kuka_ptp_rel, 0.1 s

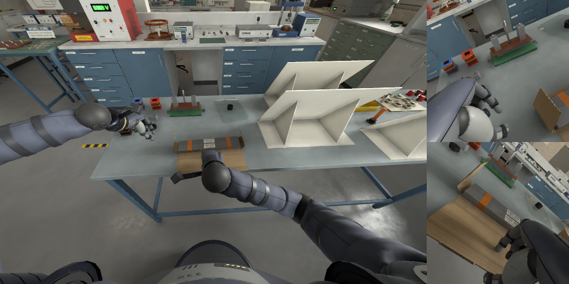R joints 35 13 -66 124 -2 -105 61, 425 24 16, 15 2 -99, 98 11 15, 23, tips 15 19 125, 14 70 126, 7 43 74, -10 40 67, -21 39 60. L joints 89 70 -95 117 -119 53 -110, 536 251 97, 3 -30 -95, -99 -11 0, 8, tips 15 -30 124, 15 -64 125, 7 -44 74, -10 -40 66, -21 -39 60. Torso joints 668. Base. Head 0 49. Camera 127 0 517, 66 0 -75, 0 -100 0

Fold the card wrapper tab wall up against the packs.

R: PTP_REL {A1 0.90, A2 -0.84, A3 1.92, A4 -1.27, A5 3.64, A6 -1.32, A7 -0.79}
R: GRIP(8.5)
R: SET_thumb({thumb_x -0.2, thumb_y 1.3, thumb_z -0.5})
L: PTP_REL {A1 0.10, A2 -0.01, A3 0.05, A4 -0.03, A5 0.16, A6 0.09, A7 -0.09}
L: GRIP(8.3)
SET_torso({t1 -0.9})
